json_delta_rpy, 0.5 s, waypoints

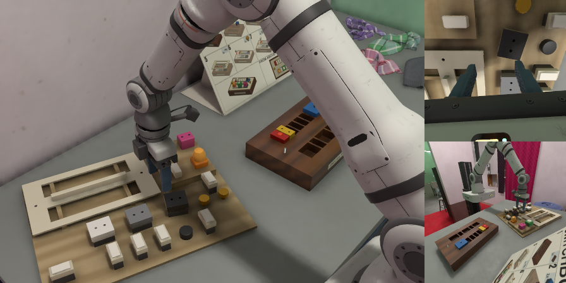R 605 65 96, -1 0 -100, -98 18 1, 59. Base. Camera -36 465 788, 59 -51 -62, -66 -75 -1

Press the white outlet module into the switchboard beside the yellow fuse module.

{"arm": {"position": {"x": 9.2, "y": 152.0, "z": -21.1}, "rotation": {"roll": 0.0, "pitch": -0.1, "yaw": -5.4}}, "base": {"forward": -0.2, "left": 0.0, "turn_left": 0.0}}
